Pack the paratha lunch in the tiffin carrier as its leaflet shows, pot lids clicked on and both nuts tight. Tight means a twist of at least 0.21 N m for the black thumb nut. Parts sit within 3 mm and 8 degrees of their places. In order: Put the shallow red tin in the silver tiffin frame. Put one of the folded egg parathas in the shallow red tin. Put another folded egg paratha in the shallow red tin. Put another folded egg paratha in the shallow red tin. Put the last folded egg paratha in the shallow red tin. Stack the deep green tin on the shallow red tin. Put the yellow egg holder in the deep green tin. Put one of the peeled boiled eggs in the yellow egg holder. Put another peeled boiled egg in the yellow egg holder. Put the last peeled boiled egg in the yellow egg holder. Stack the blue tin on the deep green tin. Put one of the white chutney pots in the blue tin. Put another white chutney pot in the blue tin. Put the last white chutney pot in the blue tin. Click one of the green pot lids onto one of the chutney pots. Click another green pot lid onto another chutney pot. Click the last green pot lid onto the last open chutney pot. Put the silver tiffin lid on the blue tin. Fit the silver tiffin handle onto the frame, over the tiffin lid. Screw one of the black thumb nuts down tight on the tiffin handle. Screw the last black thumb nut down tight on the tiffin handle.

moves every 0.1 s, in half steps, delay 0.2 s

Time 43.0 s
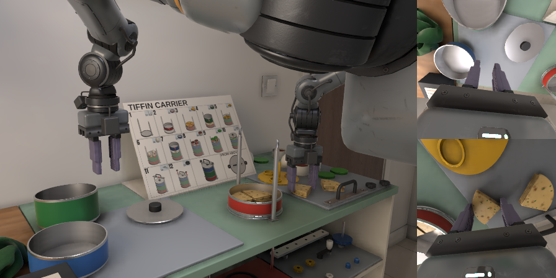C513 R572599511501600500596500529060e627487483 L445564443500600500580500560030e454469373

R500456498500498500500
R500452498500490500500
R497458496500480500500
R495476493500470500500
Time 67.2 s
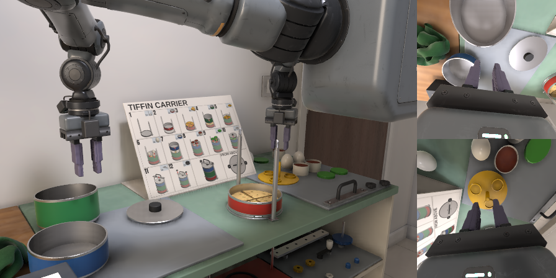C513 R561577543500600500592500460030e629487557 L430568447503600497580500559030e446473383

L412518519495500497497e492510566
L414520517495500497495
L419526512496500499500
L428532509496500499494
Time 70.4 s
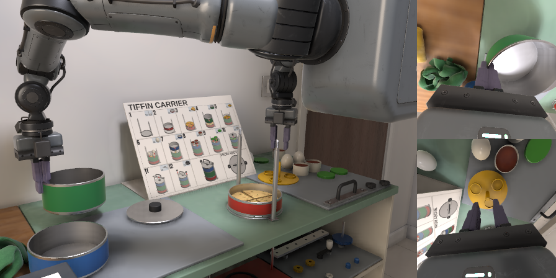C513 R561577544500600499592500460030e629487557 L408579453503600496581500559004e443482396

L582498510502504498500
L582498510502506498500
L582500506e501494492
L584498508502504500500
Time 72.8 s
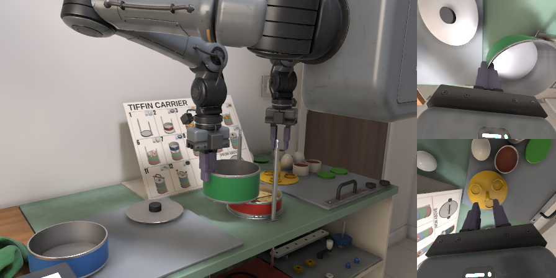C513 R561577544500600500592500460030e629487557 L501578468500600500588500548004e448481428

hold
L507500503
L515500508
L522500513
L526500514
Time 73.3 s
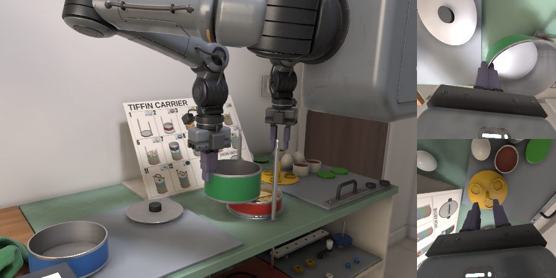C513 R560577543500600500592500460030e629487557 L502578468500600500588500548004e449481430

L533498517
L539498520502502498500
L541498520e529484548
L537498517e531470546
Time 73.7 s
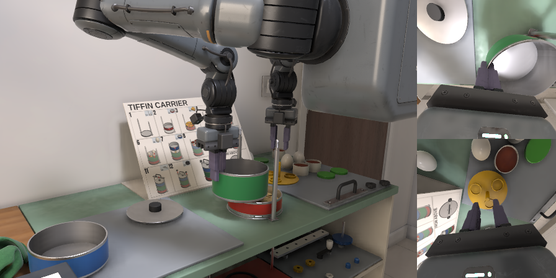C513 R560577543500600500592500460030e629487557 L509578472500600500588500547004e453482438

L531496516e525482535
L524498511
L515500508
L507504503
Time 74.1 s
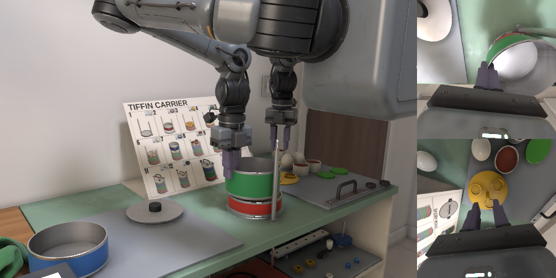C513 R561577544500600500592500460030e628486557 L516577476501600500588499547004e458478446

L502504502
hold
hold
hold
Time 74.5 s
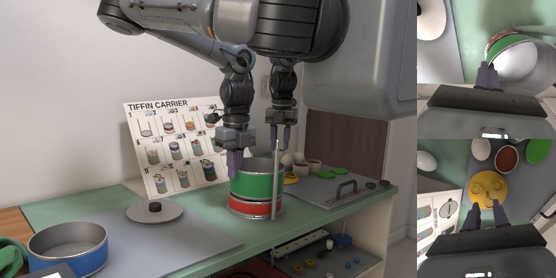C513 R561577544500600500592500460030e629486557 L518579476501600500588499547004e459479448

L498498502
L497500505
hold
L498502500
hold
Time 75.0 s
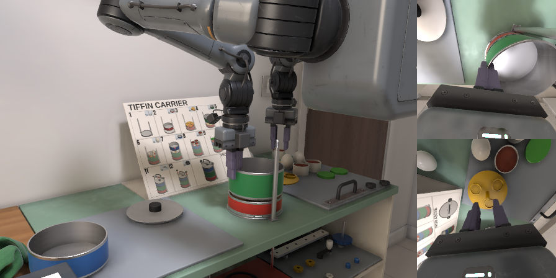C513 R561577544500600500592500460030e629486557 L517579477501600500588499547004e459479447

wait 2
L502500502
L502504500
hold
L500504500
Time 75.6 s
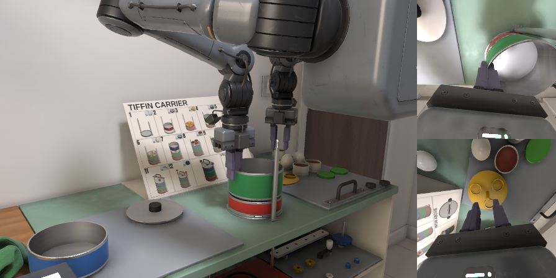C513 R561577544500600500592500460030e629486557 L517579477501600500588499547004e459479448

L500504500
L500504500
hold
L500502502
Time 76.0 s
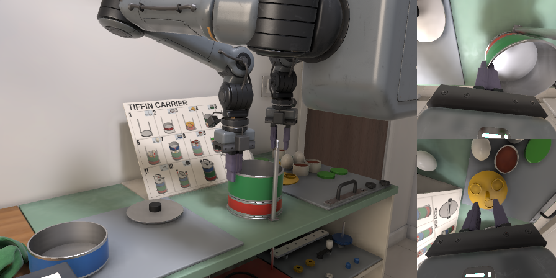C513 R561577544500600500592500460030e629486557 L517581477501600500588499547004e458480448

hold
hold
L502502500500500500518
hold
hold
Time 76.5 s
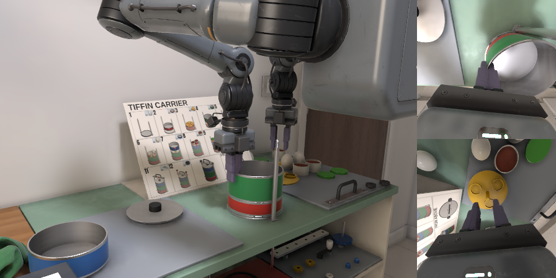C513 R560577544500600500592500460030e629486557 L517581477501600500588500547004e459480448

hold
L500502500
hold
L500498500
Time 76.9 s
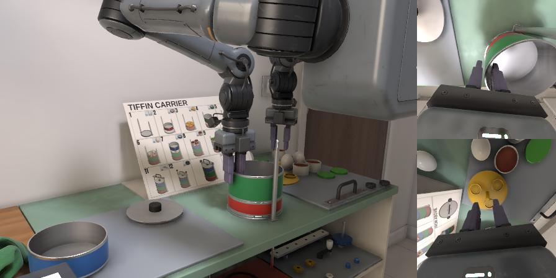C513 R561577544500600500592500460030e629487557 L517581477501600500588499547022e459481448

L500486502
L500470502
L500452500500500500504
L496438499500498502503
L474436490e490436463
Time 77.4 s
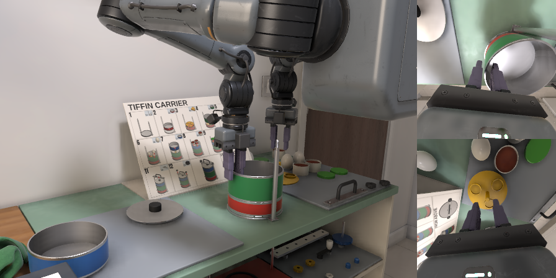C513 R561577544500600500592500460030e629486557 L517577477501600500588499547022e458476447

L450444477500496500500e480430432
L426462466498494498500e467458410
L414482462498494500500e459488401
L410490463500494500500e463502398
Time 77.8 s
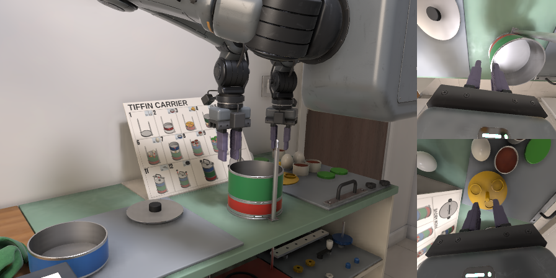C513 R561577544500600499592500460030e629487557 L510563474500600501587499549025e454464433

L412492462500494500500
L412490462500494500500
L411490461500492500506
L413490460500492500500
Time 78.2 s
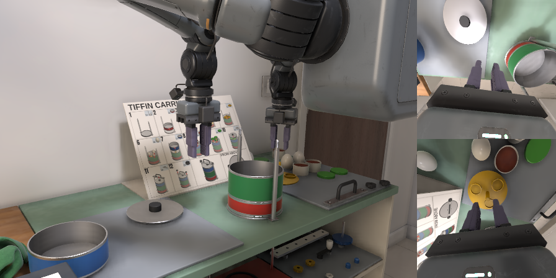C513 R560577544500600500592500460030e629487557 L490561465501600500585499553025e446466409

L418490464498494502503
L429492470498496502500e503508439
L442494476500496500500e505506451
L457494482500496500500
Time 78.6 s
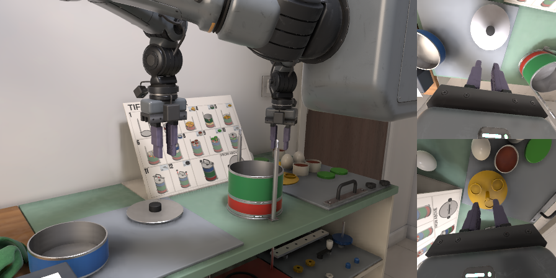C513 R560577543500600500592500460030e629487557 L471559457501600500582499558030e445469391

L472496488
L485500494
L496500499
hold
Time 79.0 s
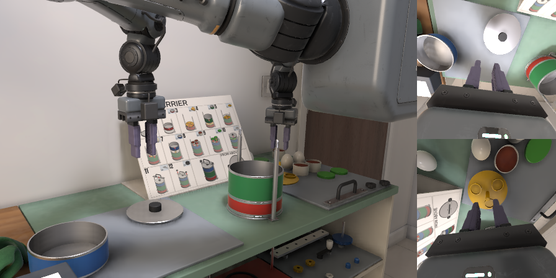C513 R560577544500600500592500460030e629487557 L463558453501600500581499559028e446471385

hold
hold
hold
R500510498
R499522496500500500503e492498499
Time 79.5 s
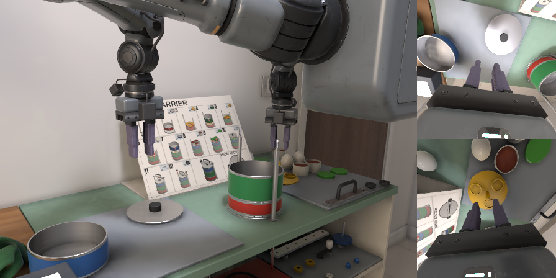C513 R561577544500600500592500460030e629487557 L462558453501600500581499559028e446471385

R499530496e488490500
R499534496500500500497e488494502
R501540496e490510499
R502544498500500500493e492518501
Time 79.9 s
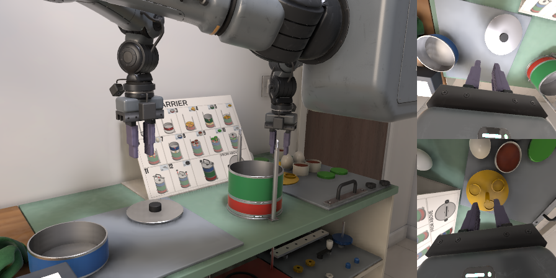C513 R560583543500600500592500460033e626486558 L463558453501600500581499559028e446470385

R502540498
R500532500
R500524502
R500516502 L500500500
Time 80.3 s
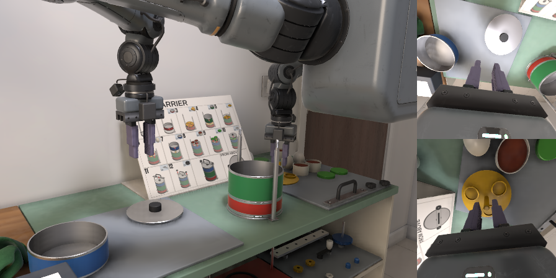C513 R561592542500600499592499460026e625490557 L462558453501600500581499559028e446471385

R500508500
hold
hold
R500500500500500500474
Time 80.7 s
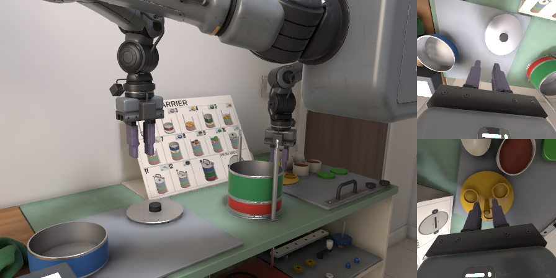C513 R560594543500600500592500460026e624492557 L462558453501600500581499559028e446471385

hold
hold
hold
hold
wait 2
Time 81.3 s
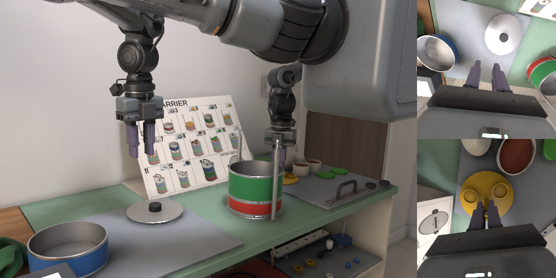C513 R560594543500600499592500460012e624492557 L462558453501600500581499559028e446471385

hold
R500488498
R500474498500502500500
R500462498500504500500
R501454496500506500500
R501446494500506500500
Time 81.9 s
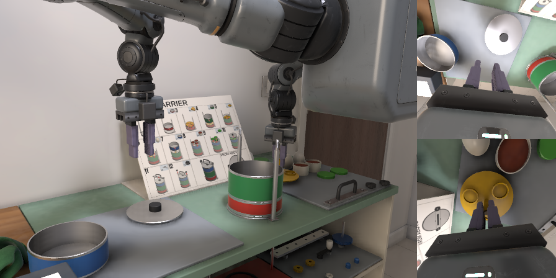C513 R560589542500600500591500459012e625489558 L462558453501600500581499559028e446471385

R501440492500506500500e504454497
R499432482500512500500e497432494
R501430467500520500500e493428491
R500446445500526500500e482442490
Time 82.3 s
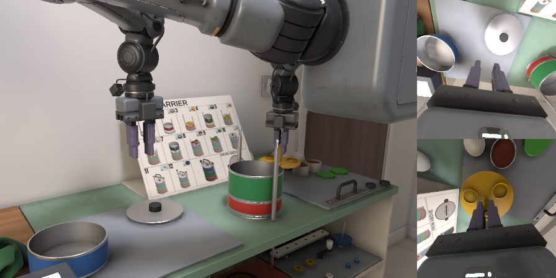C513 R561576540500600500588500452012e627479557 L462558453501600500581499559028e446471385

R497468428498530498500e468456491
R496482420498534498500e460470492
R498486417500536500500
R500490417500534500500
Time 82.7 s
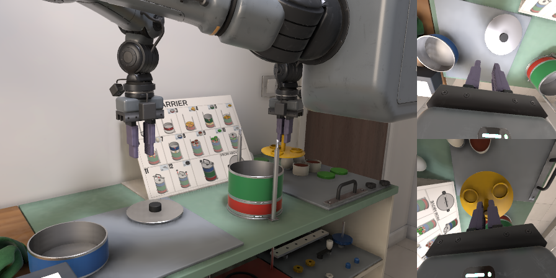C513 R560567525500600500575500434012e621469555 L462558453501600500581499559028e446471385

R498492417498534500500
R488492421498532500500
R477492425500526500500
R460496433500518500500e417492474
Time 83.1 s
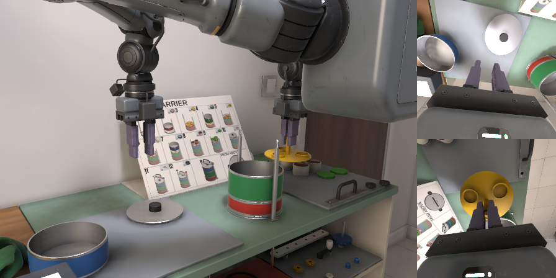C513 R559565507500600500555500417012e609468553 L463558453501600500581499559028e446471385

R445500443498512500500e419492470
R435502455e421480461
R432502464e427478458
R441502468e442490464
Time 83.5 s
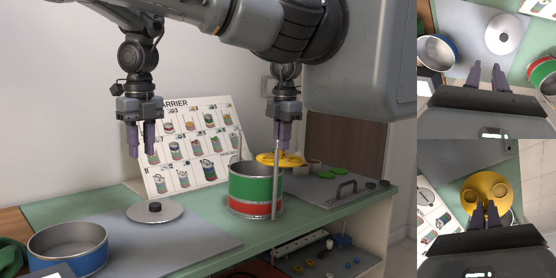C513 R548565494500600499547499412012e590465546 L462558453501600500581499559028e446471385

R451502471
R460500478
R467500483
R478502487
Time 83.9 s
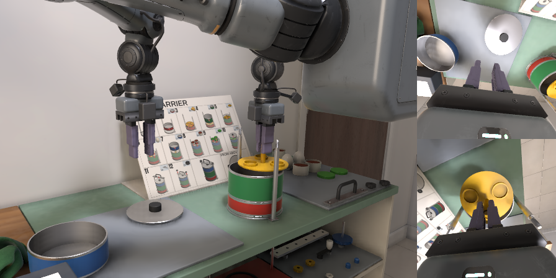C513 R537565487500600499547499412012e579465539 L462558453501600500581499559028e446471385

R489506492
hold
hold
hold
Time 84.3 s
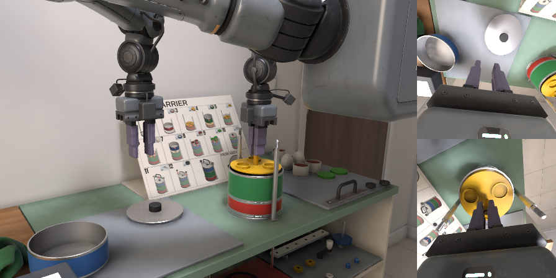C513 R533566485500600499547500412012e576466537 L462558453501600500581499559028e446471385

R500506500
R500512500
R500518500
R502522500
R502528502
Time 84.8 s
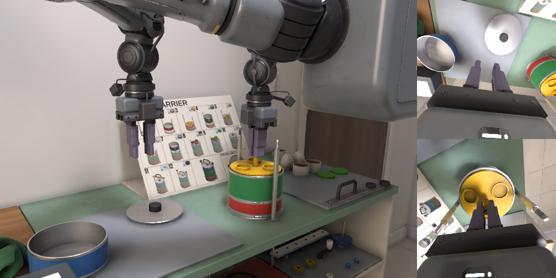C513 R533568485500600499547500412012e575467537 L462558453501600500581499559028e446471385

R498532502
R498534500
R500534498
R500532498e489516494
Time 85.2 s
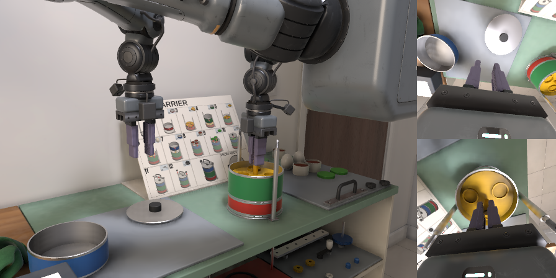C513 R534575485500600499547499412012e574472537 L462558453501600500581499559028e446471385

R500528500
R498522500
R500518500
R500514500
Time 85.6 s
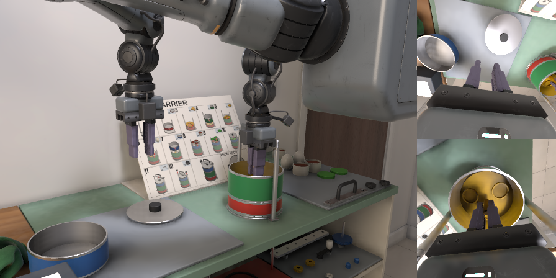C513 R533582485500600499547500412012e572476537 L462558453501600500581499559028e446471385

R500510500
R500506500
hold
hold
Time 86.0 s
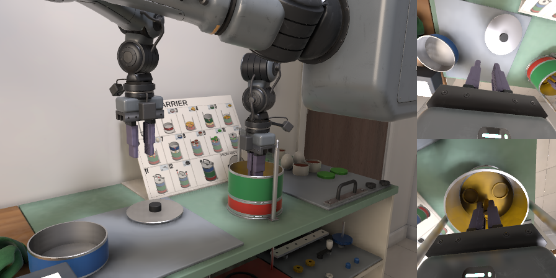C513 R533584485500600499547500412012e571478536 L462558453501600500581499559028e446471385

R502502500
R504502499500500500515
R504502501500500500514
hold
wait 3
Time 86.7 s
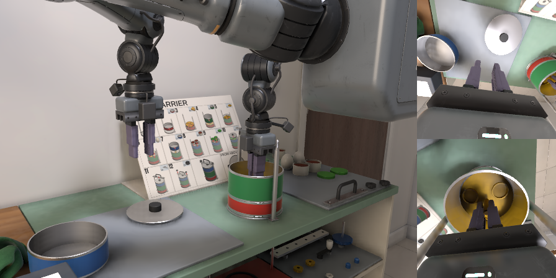C513 R534584485500600499547500412015e572478537 L462558453501600500581499559028e446471385

hold
hold
R500488500
R500472502
R500460502500500500505
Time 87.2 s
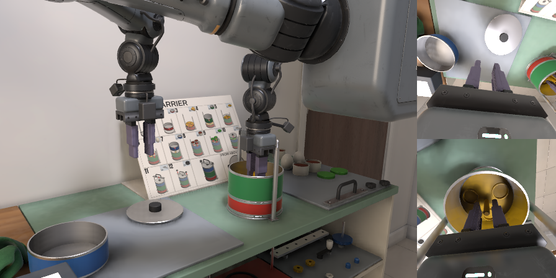C513 R534584485500600499547500412026e572477537 L462558453501600500581499559028e446471385

R500452502500500500506
R513444506500498500500
R533442515500498500512e539454517
R557460528500496500500e557462528
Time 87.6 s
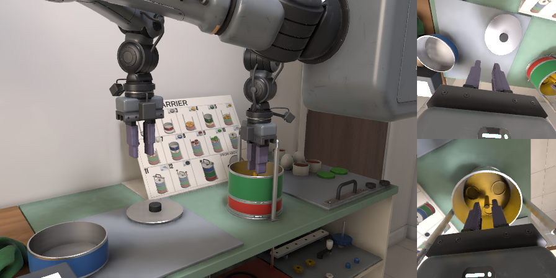C513 R534575486499600499547500412028e576470538 L462558453501600500581499559028e446471385

R575482540500492498506e572478538
R584492546500490498500
R582494551500492500505
R576496560500492500500
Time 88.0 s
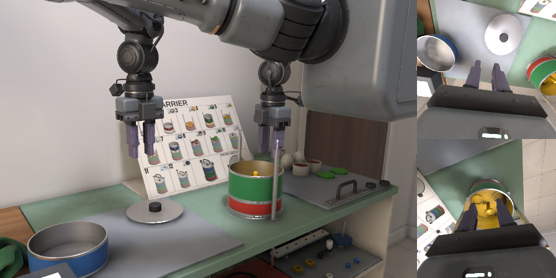C513 R548567493500600499551500414044e591464546 L462558453501600500581499559028e446471385

R565500571500492500503
R544504582498494502500e607504525
R523510590496496503500e597508516
R504512594499498504500e578514509
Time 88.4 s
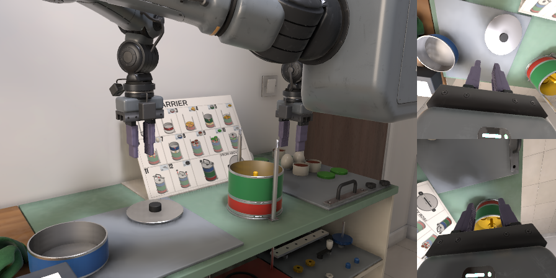C513 R564567507499600499556500417052e615465554 L462558453501600500581499559028e446471385

R494512596499500504504e559516505
R492512594497500505500e545512503
R492512594497498505500e536512501
R492510596499498504500
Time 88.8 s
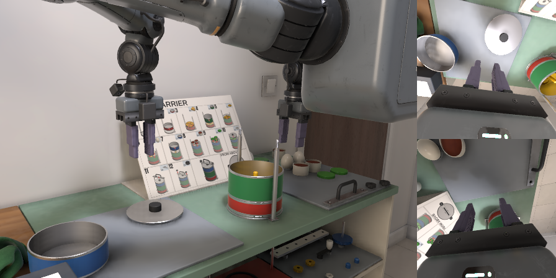C513 R564569528496600496558499418056e630468555 L462558453501600500581499559028e446470385

R492508596499498504504
R492510596499500504500
R490512595497500505500
R485516593497498505500e484508502
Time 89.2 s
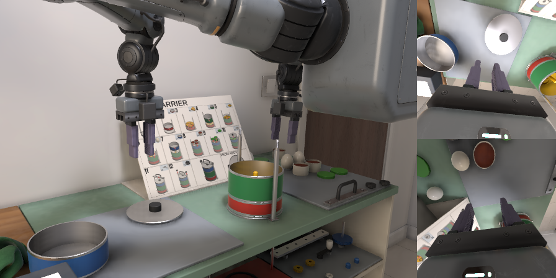C513 R562572550493600494559499419060e635471555 L462558453501600500581499559028e446471385

R477518590499498504500e468508505
R465524580e452516505
R457532567500500502505e440522505
R453536551500500502500e436524501
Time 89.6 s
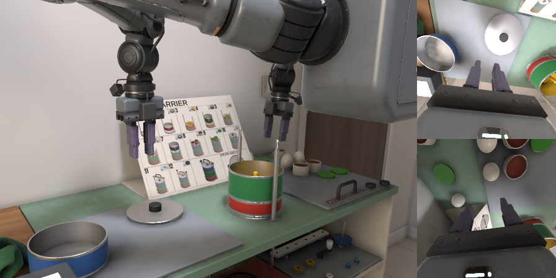C513 R558575570490599491560499420060e628474556 L463557453501600500581499559028e446471385

R449532538
R455530527
R464524519500500500497
R475518512500500500500
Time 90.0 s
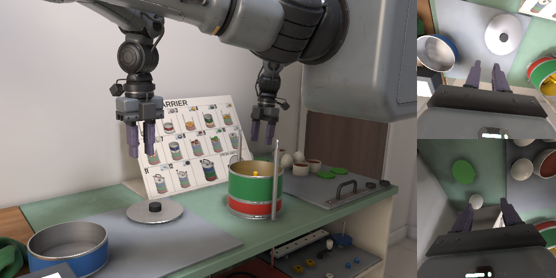C513 R548583581489599491560499420065e614479556 L462558453501600500581499559028e446471385

R483512509
R493506505
hold
R500500500
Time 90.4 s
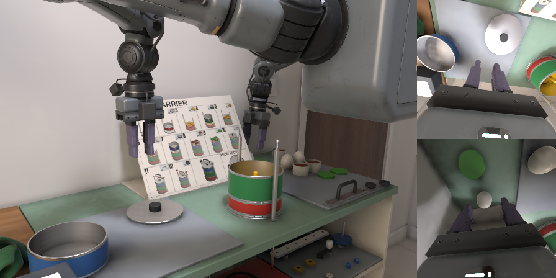C513 R543586584489599491560499420062e608482555 L462558453501600500581499559028e446471385

hold
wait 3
R498510498
R496524499500500500503e496526503
R493538497e492538499
